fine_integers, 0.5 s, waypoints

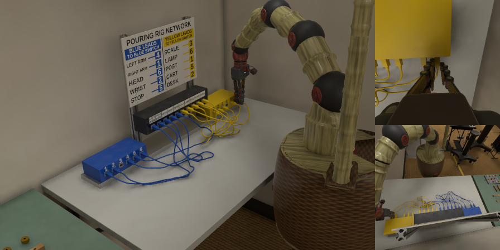R 525 -585 62, -1 0 -100, -27 -96 0, 14. Base. Camera -66 1212 864, 40 -80 -44, -90 -42 -6
52549,-58550,6218,31104,-4352,-88,1358,0,0,0

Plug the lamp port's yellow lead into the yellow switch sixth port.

53217,-58730,6224,31098,-4278,53,777,10,-1,2
